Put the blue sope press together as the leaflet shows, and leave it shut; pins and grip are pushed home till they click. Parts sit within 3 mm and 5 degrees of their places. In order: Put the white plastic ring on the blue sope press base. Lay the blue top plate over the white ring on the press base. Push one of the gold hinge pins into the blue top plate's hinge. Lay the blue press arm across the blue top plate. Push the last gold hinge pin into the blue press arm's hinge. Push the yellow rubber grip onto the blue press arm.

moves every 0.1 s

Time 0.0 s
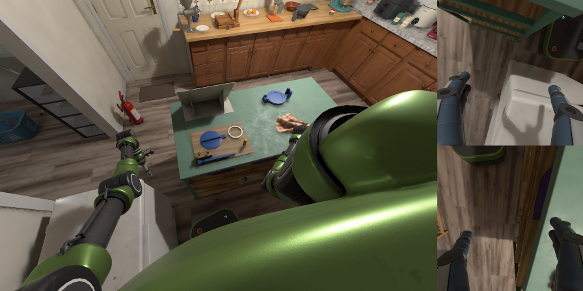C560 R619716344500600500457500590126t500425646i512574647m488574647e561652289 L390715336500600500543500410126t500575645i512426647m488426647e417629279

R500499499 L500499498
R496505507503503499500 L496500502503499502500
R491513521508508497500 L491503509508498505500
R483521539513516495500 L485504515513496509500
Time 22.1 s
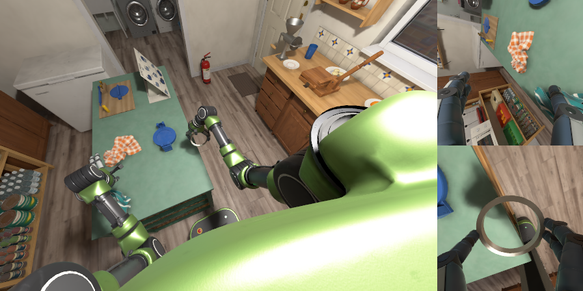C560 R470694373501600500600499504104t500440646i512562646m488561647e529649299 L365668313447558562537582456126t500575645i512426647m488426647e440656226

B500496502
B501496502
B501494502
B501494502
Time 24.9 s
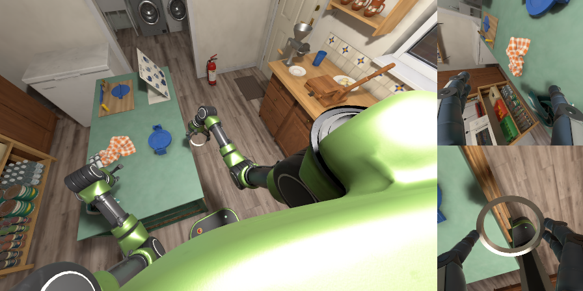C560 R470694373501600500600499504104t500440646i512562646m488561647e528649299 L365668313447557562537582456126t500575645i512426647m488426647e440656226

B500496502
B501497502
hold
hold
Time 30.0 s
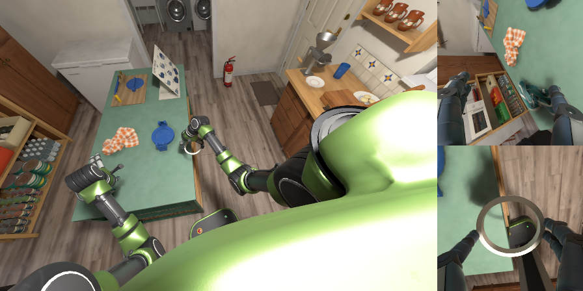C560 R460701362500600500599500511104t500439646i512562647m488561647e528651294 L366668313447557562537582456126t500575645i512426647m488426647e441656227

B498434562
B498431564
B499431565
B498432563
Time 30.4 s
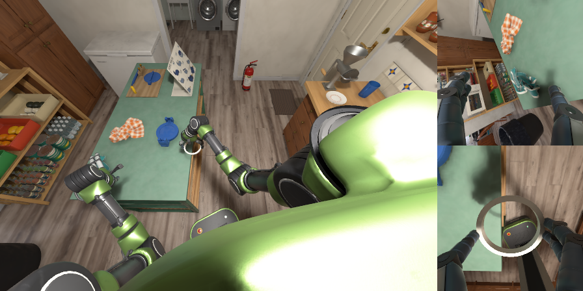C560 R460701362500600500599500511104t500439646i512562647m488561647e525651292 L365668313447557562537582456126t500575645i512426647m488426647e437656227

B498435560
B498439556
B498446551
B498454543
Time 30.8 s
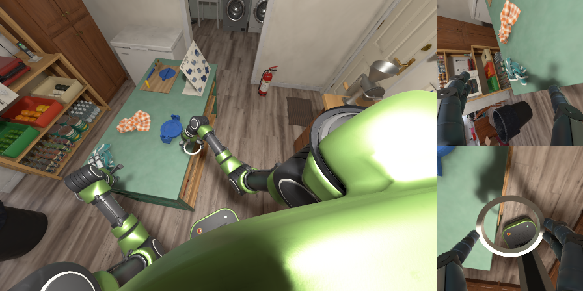C560 R459701362500600500599500511104t500440646i512562647m488561647e526651293 L365668313447557562537582456126t500575645i512426647m488426647e439656226

B498463534
B499473525
B499484516
R498499498 B500493507
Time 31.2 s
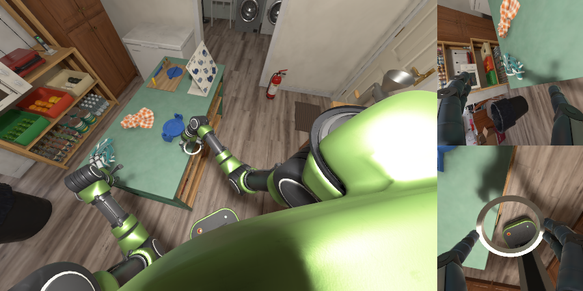C560 R459701362500600500599500511104t500440646i512562647m488561647e525651293 L364668313447557562537582456126t500575645i512426647m488426647e439656226

B503495504
B508491508
B513483514
B519476520
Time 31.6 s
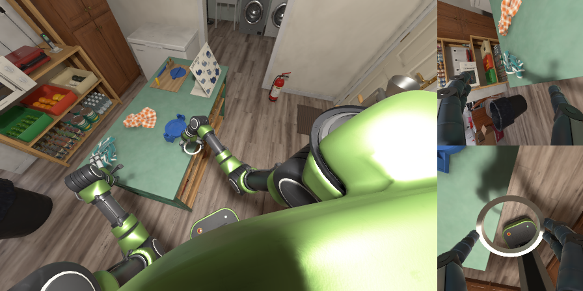C560 R460701363501600500599499511104t500440646i512562647m488561647e528651294 L366668314447557562538582457126t500575645i512426647m488426647e441656228

B524469525
B529464530
B533459535
B537455539
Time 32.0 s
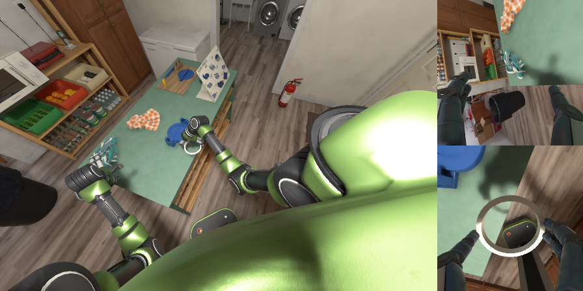C560 R459701362500600500599500511104t500440646i512562647m488561647e526651291 L365668314447557562537582456126t500575645i512426647m488426647e438656225

B540451543
B543448545
B546445547
B547444548
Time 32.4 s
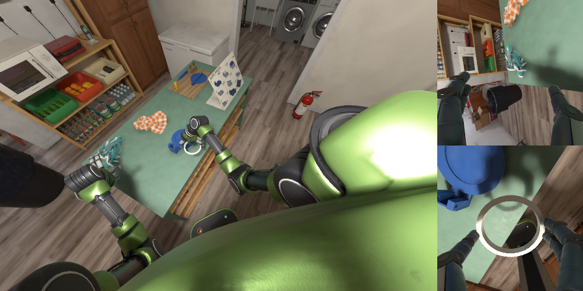C560 R460701362500600500599500511104t500440646i512562647m488561647e527651291 L365668314447557562537582456126t500575645i512426647m488426647e438656225

B548443550
B548443550
B547443549
B546445547
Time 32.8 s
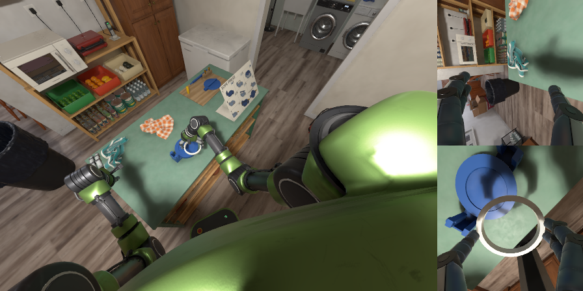C560 R459701362500600500599500511104t500440646i512562647m488561647e526651290 L365668313447558562537582456126t500575645i512426647m488426647e438656224

B544447546
B542450544
B538454540
B534458536
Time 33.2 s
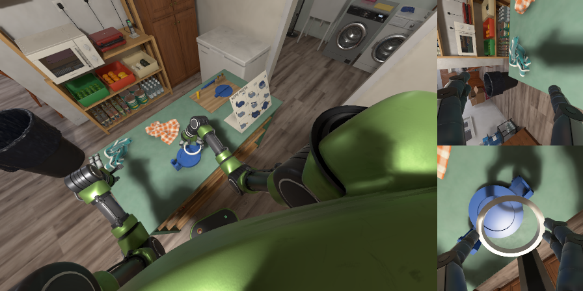C560 R459701362500600500599500511104t500440646i512562647m488561647e527651293 L365668313447558562537582456126t500575645i512426647m488426647e440656226

B530463532
B526468527
B521474522
B515480517
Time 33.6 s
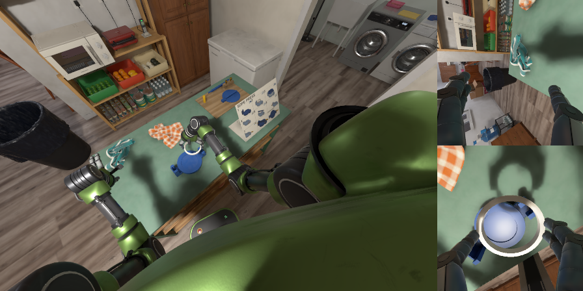C560 R460701361500600499599500511104t500440646i512562647m488561647e527651291 L365668312447558562537582456126t500575645i512426647m488426647e439656224

B510487511
B505494505
hold
hold
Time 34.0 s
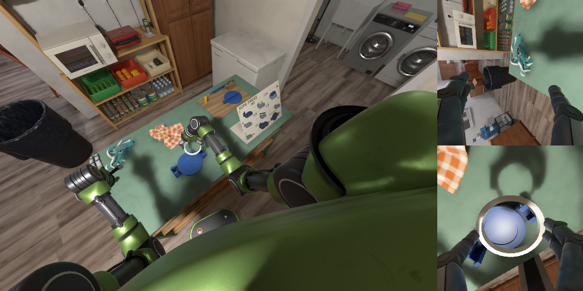C560 R460701361500600500599500511104t500440646i512562647m488561647e527651293 L365668313447557562537582456126t500575645i512426647m488426647e440656225

hold
hold
hold
hold
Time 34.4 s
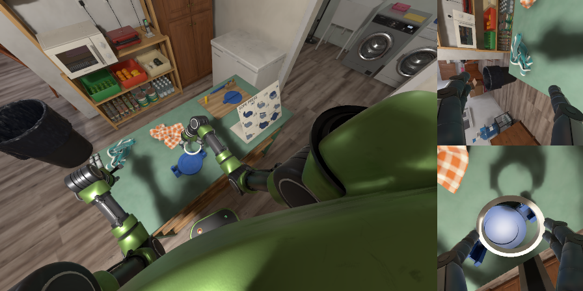C560 R460701362500600500599500511104t500440646i512562647m488561647e527651294 L365668313447558562537582456126t500575645i512426647m488426647e440656226

hold
hold
hold
R497505492500499500500
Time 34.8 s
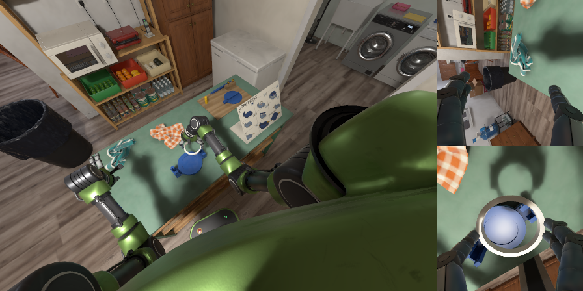C560 R460701362500600500599500511104t500440646i512562647m488561647e527651294 L365668313447557562537582456126t500575645i512426647m488426647e440656226

R493512485500498500500
R488521476500497500500
R485527469500496500500
R484530466501495500500
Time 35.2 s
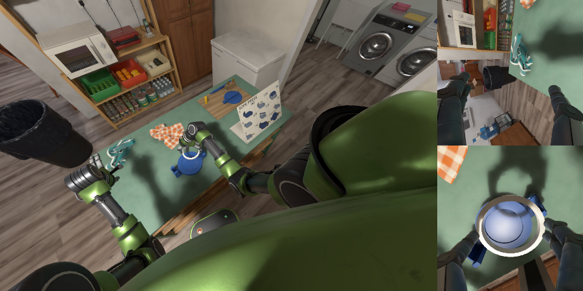C560 R456707355500600500599500515104t500440646i512562647m488561647e527651291 L365668313447558562537582456126t500575645i512426647m488426647e440656226

R484532466501495500500
R488532473
R492531482
R497529490500499501500
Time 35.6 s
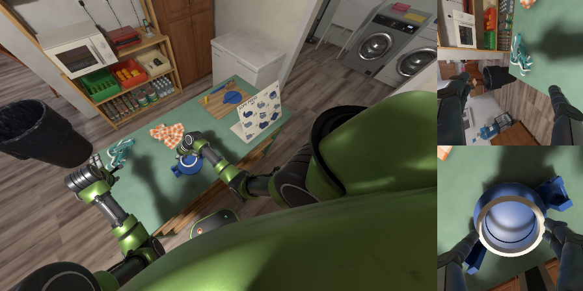C560 R452717348501600500598499518104t500440646i512562647m488561647e528652287 L365668313447557562537582456126t500575645i512426647m488426647e440656226

R499524495
R501516498
R501508499
hold
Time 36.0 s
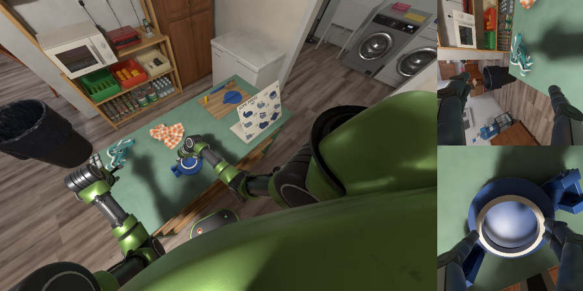C560 R452722347500600500598500519104t500440646i512562647m488561647e527652287 L365668313447558562537582456126t500575645i512426647m488426647e440656226

L501499499
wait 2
R502503498
R502506497
R503506497
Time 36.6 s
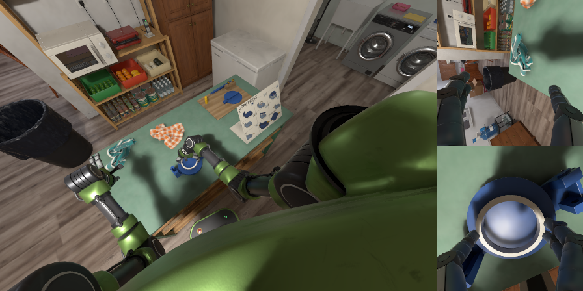C560 R452723346500600500598500519104t500440646i512562647m488561647e528652287 L365668313447558562537582456126t500575645i512426647m488426647e440656226

R502504498
hold
hold
hold
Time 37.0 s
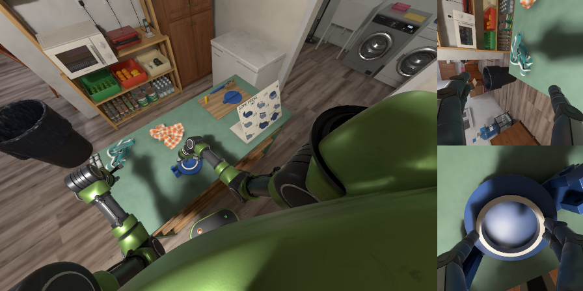C560 R452725346500600500598500519104t500440646i512562647m488561647e528652287 L365668313447558562537582456126t500575645i512426647m488426647e440656226

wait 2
R501500499499500500500
R501501499
R501503499
R501505499
R501506499
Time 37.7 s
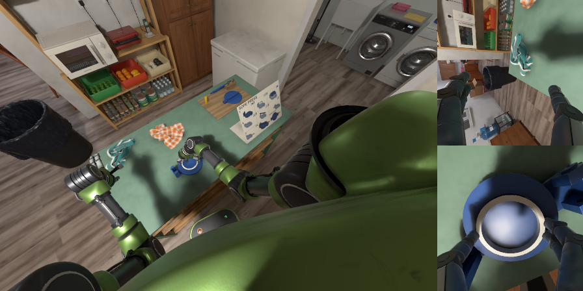C560 R452725346500600499598500519104t500440646i512562647m488561647e527652287 L365668313447558562537582456126t500575645i512426647m488426647e440656226

R501505499
R501499499
hold
hold
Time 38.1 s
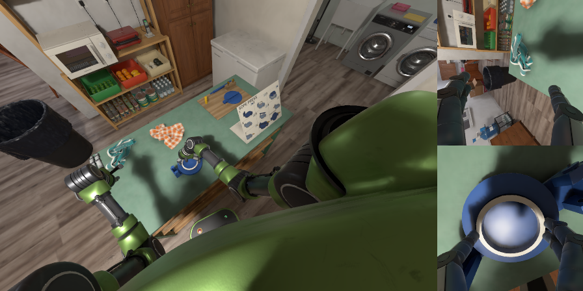C560 R452726346500600500598500518104t500440646i512562646m488561647e527652288 L365668313447557562537582456126t500575645i512426647m488426647e440656227

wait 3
Rt500513502i500488502m500489502
R501498500t500504501i500496501m500496501
Rt500499500i500501500m500501500
Rt500498500i500502500m500502500
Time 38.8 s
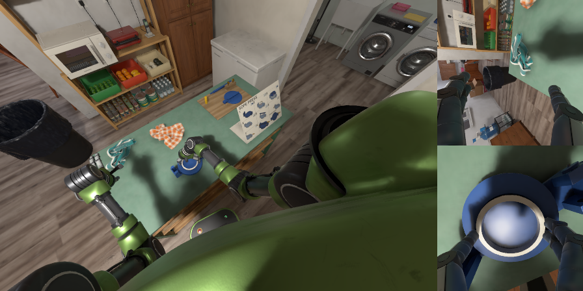C560 R452726346500600499598500519107t500438646i512563647m488562647e527652287 L365668313447558562537582456126t500575645i512426647m488426647e440656226

R500498499t500497500i500503500m500503500
R500495499t500496500i500504500m500504500
R501486499t500488500i500510500m500510500
R502476499500500499500t500490500m500509500
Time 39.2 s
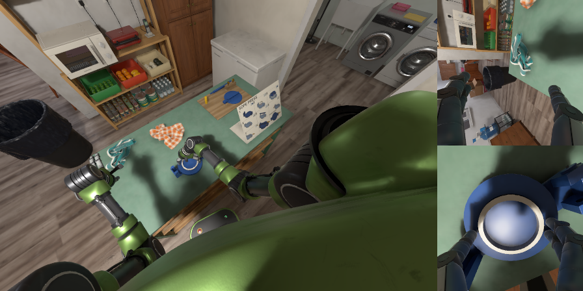C560 R452724346500600499598500519120t500431646i512569646m488568647e527652287 L365668313447558562537582456126t500575645i512426647m488426647e440656226

R506469496500501499500
R512467492500502499500
R521472484
R529478477
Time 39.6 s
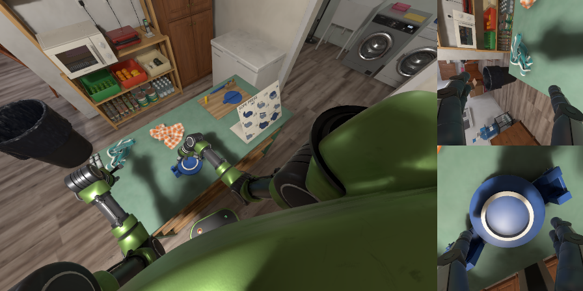C560 R454716345501600500598499517126t500425645i512574646m488574646e531654284 L365668313447558562537582456126t500575645i512426647m488426647e440656226

R532486472500500500500
R532490472500499500500
R527493476500498500500
R521495481499498500500
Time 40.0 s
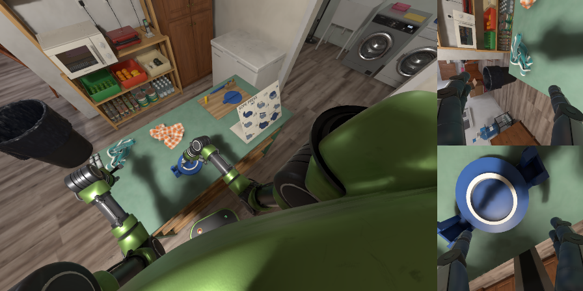C560 R464711336501600500598499518126t500425645i512574646m488574646e539656275 L365668313447557562537582456126t500575645i512426647m488426647e440656227

R514497487
hold
hold
hold
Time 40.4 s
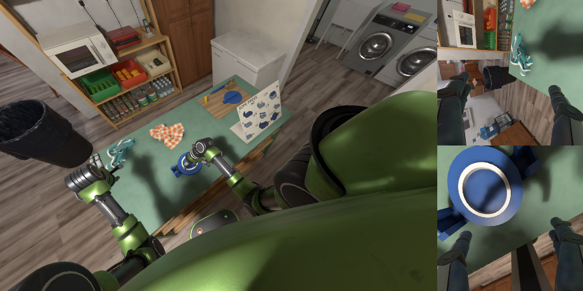C560 R467711333501600499598500519126t500425645i512574646m488574646e542656272 L365668313447557562537582456126t500575645i512426647m488426647e440656227

hold
hold
B499497504
B496491511
B493484520
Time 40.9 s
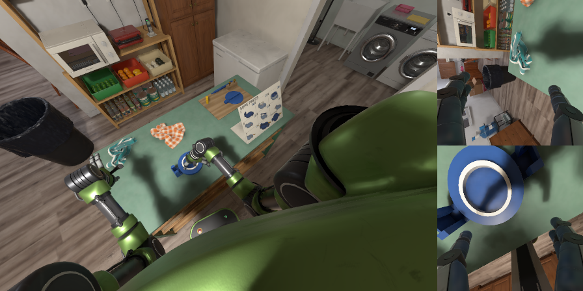C560 R468711333501600499598499519126t500425645i512574646m488574646e543656272 L366668313447558562538582456126t500575645i512426647m488426647e441656227

B490478528
B488472536
B486465543
B484459550
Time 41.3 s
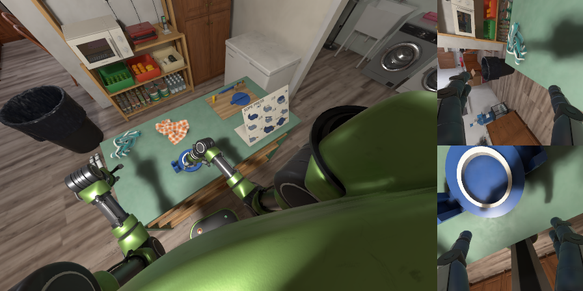C560 R468711333501600499598499519126t500425645i512574646m488574646e541656272 L366668313447558562538582456126t500575645i512426647m488426647e439656228

B482454557
B481449564
B479444569
B478441574
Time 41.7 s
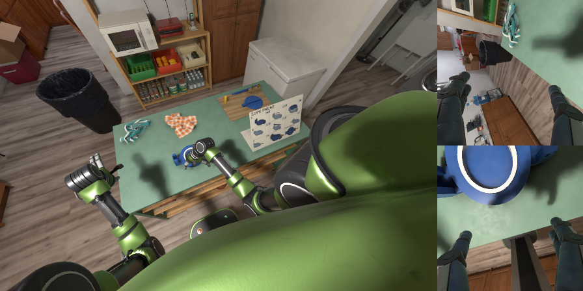C560 R468711333501600499598499519126t500425645i512574646m488574646e542656272 L365668314447558562538582456126t500575645i512426647m488426647e441656227

B477437578
B476434582
B475432584
B475431586
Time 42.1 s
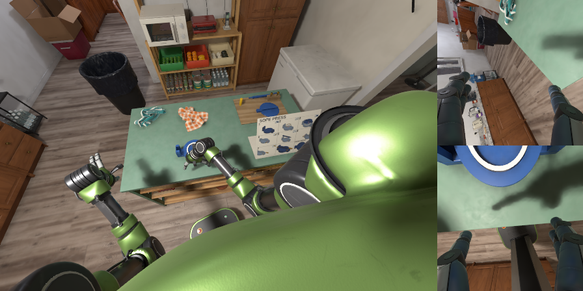C560 R468711334501600499598499519126t500425645i512574646m488574646e539656272 L365668314447557562537582456126t500575645i512426647m488426647e436656229

B475429587
B474429588
B474430587
R501500500 B475431585
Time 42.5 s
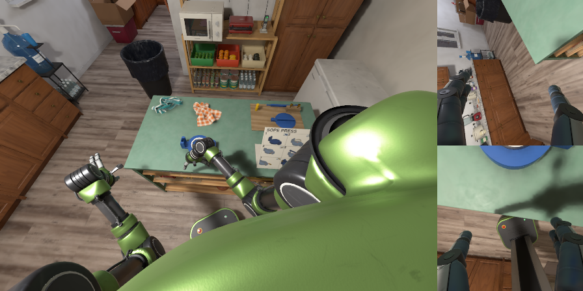C560 R467711334501600499598499519126t500425645i512574646m488574646e539656272 L365668314447557562537582456126t500575645i512426647m488426647e436656229

B476432583
B477435581
B477438577
B478442572
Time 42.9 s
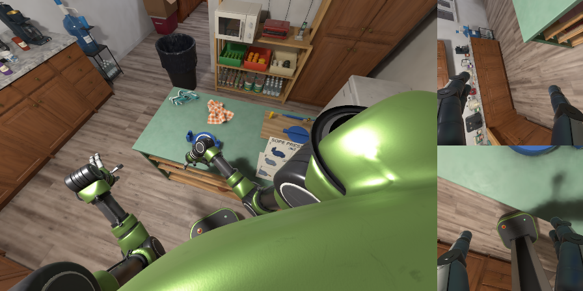C560 R467711334501600499598499519126t500425645i512574646m488574646e539656272 L365668314447557562537582456126t500575645i512426647m488426647e436656229

B480446567
B482451561
B483456555
B484462548
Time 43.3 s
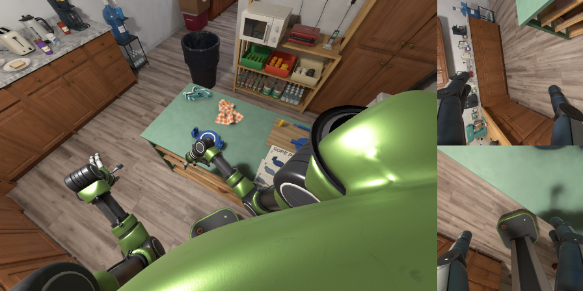C560 R467711333501600499598500519126t500425645i512574646m488574646e539656272 L365668314447557562537582456126t500575645i512426647m488426647e437656228

B487468541
B489474533
B492480525
B494487517
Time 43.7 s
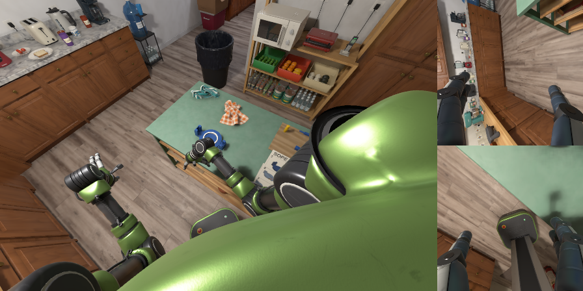C560 R467711333501600499598500519126t500425645i512574646m488574646e540656272 L365668314447557562537582456126t500575645i512426647m488426647e438656227

B497494508
hold
hold
hold
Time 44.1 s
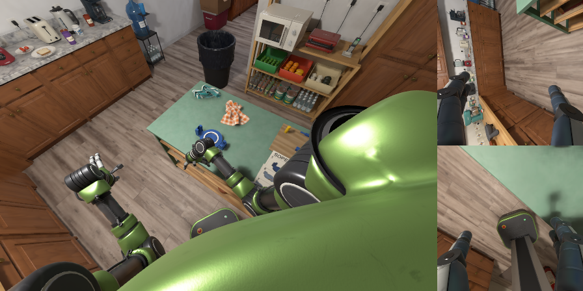C560 R467711333501600499598499519126t500425645i512574646m488574646e541656272 L365668314447558562537582456126t500575645i512426647m488426647e440656227

hold
hold
R518497505499505500500t500502500i500498500m500498500
R534496511498510499500t500510500i500489500m500490500
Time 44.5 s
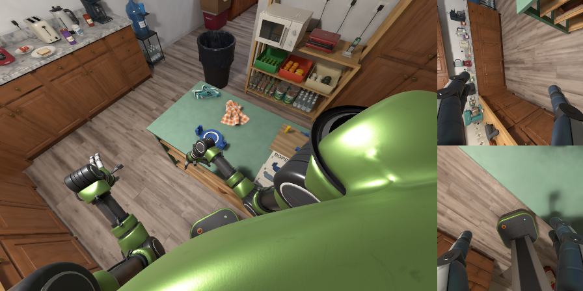C560 R469710334501600498599499517126t500427646i512573647m488572647e542656272 L365668313447557562537582456126t500575645i512426647m488426647e440656226

R553494518496516498500t500512500i500488500m500488500
R564493521496519498500t500511500i500489500m500489500
R571491523495521498500t500511500i500489500m500489500
R573491523496522497500t500511500i500489500m500489500
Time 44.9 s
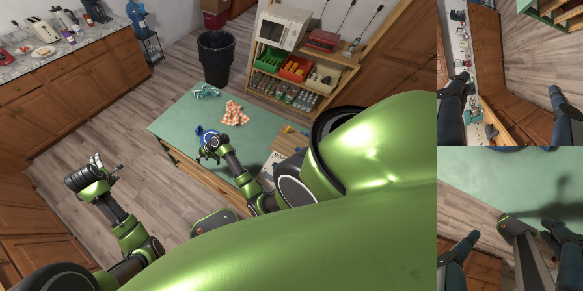C560 R485709339501600494600499500101t500440646i512559647m488559647e545656268 L365668313447558562537582456126t500575645i512426647m488426647e440656227

R574491523496522497500t500511500i500489500m500489500
R575491522496522496500t500511500i500489500m500489500
R575490522496522497500t500511500i500488500m500489500
R575490521496522497500t500511500i500488500m500488500
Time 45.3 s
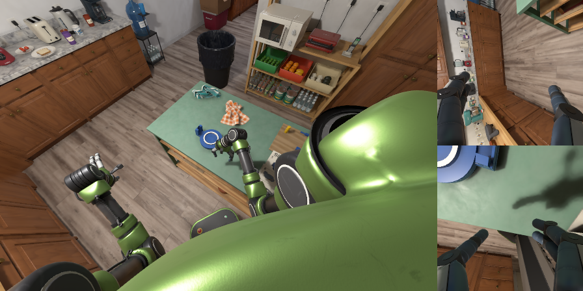C560 R511706347502599488597495474070t500456646i512543647m488543647e546656265 L365668313447557562537582456126t500575645i512426647m488426647e440656227

R576490520496523497500t500511500i500488500m500488500
R576490520497523496500t500512500i500488500m500488500
R577489519497523496500t500502500i500499500m500499500
R577489518497522496500t500507498i500494499m500494499
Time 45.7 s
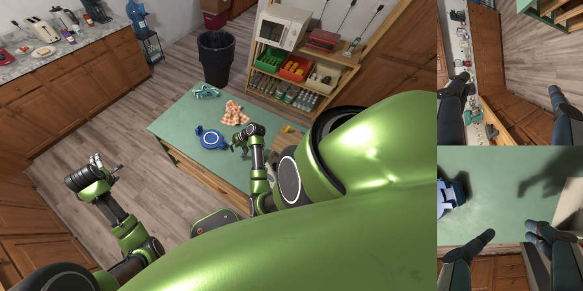C560 R534703354501599485587492452051t500465646i512533647m488534647e546656267 L365668313447557562537582456126t500575645i512426647m488426647e440656227

R577489517497522497500t500502499i500499499m500499499
R577489516497522497500t500509498i500493499m500493499
R577488515498522497500t500502500i500497500m500497500
R577488513498523496500t500503500i500497500m500497500
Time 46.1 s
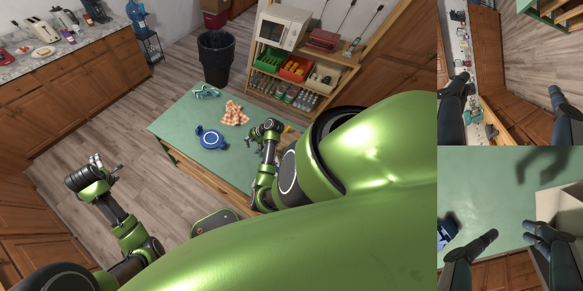C560 R557699359499598482574488433039t500472644i512528646m488528646e547656274 L365668313447557562537582456126t500575645i512426647m488426647e440656226

R578488510498523496500t500509499i500493499m500493499
R578488509498523496500t500502500i500499500m500499500
R578488507498523497500t500497501i500502501m500501501
R578488506499523497500i500503501m500503501
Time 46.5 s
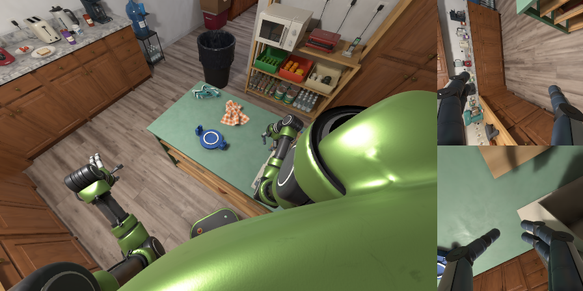C560 R577696361497598480557485419034t500474645i512526646m488526646e552655282 L365668313447557562537582456126t500575645i512426647m488426647e440656226

R578489504499523497500
R578490503499523497500
R578491502499523496500
R578492502499523496500
